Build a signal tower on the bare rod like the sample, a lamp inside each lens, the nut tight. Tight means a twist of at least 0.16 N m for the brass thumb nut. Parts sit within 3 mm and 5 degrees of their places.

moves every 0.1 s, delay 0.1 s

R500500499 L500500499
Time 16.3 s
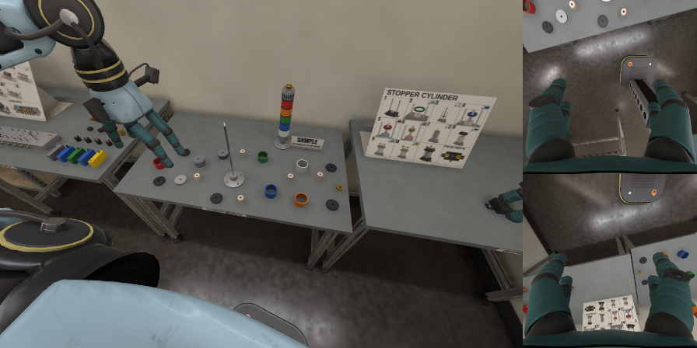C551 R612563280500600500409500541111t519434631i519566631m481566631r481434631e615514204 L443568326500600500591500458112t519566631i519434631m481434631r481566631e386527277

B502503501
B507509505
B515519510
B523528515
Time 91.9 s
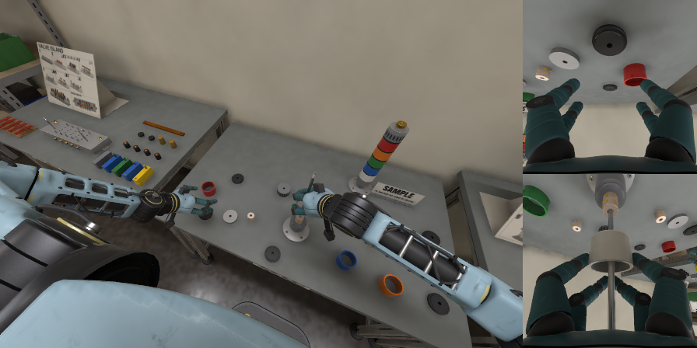C551 R532627329480574564405500469049t518468631i519534631m481505630r481495630e601589244 L446652345537574555417500556080t518549631i519452631m481452631r481548631e386549291

R501528498
R500528497
R501528498
R501527499
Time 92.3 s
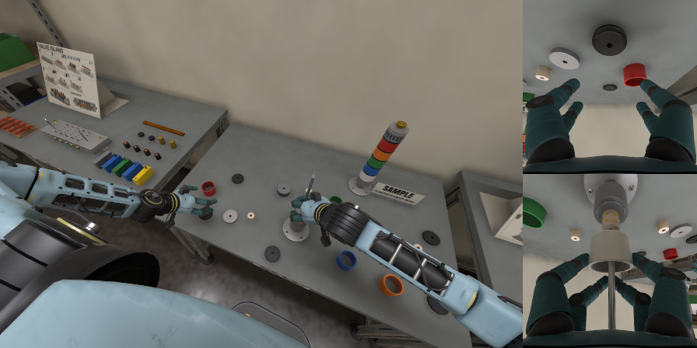C551 R532637329480574564405500469049t518468631i519534631m481505630r481495630e599592242 L445652345537574555417500556080t518549631i519452631m481452631r481548631e386549291

R501524499
R501521498
R500515498
R500509498
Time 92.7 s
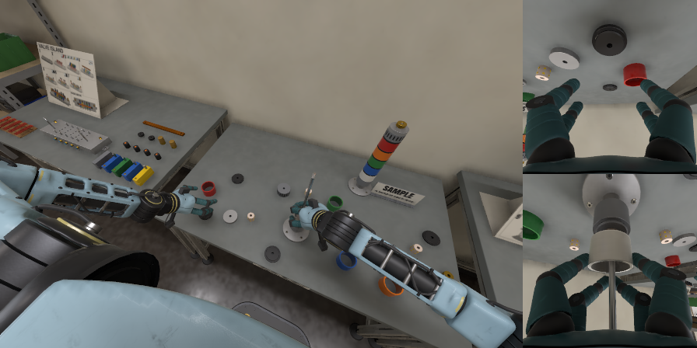C551 R532644329480574564405500469049t518468631i519534631m481505630r481495630e598595241 L446652345537574555417500556080t518549631i519452631m481452631r481548631e386549291

R500504499
R501502499
hold
hold
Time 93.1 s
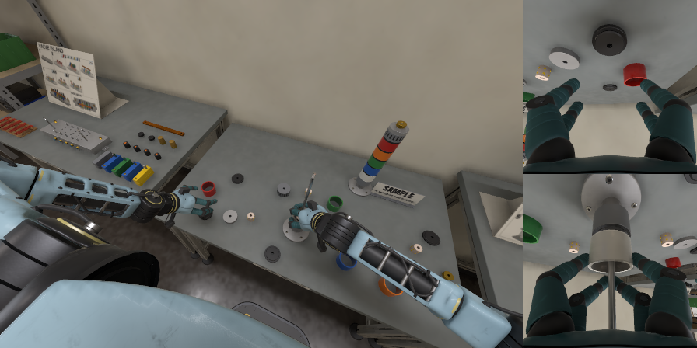C551 R532645329480574564405500469049t518468631i519534631m481505630r481495630e598595241 L446652345538574555417500556080t518549631i519452631m481452631r481548631e386549291

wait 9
R500500499
R499501499
hold
R499501498
hold
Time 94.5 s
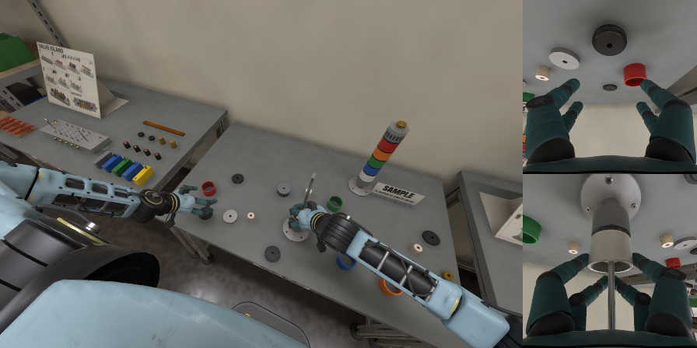C551 R531646329480574564405500469049t518468631i519534631m481505630r481495630e597596241 L445652345538574555417500556080t518549631i519452631m481452631r481548631e386549291

hold
R500500499
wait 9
R501500500
hold
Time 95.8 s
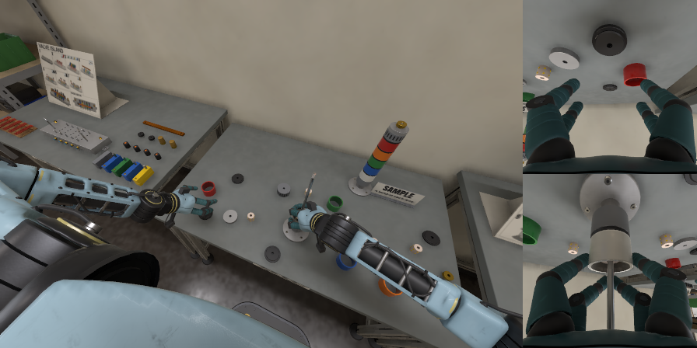C551 R531646329480574564405500469049t518468631i519534631m481505630r481495630e597596241 L446652345538574555417500556080t518549631i519452631m481452631r481548631e386549291

R500501500
R500501500
R500502499
hold
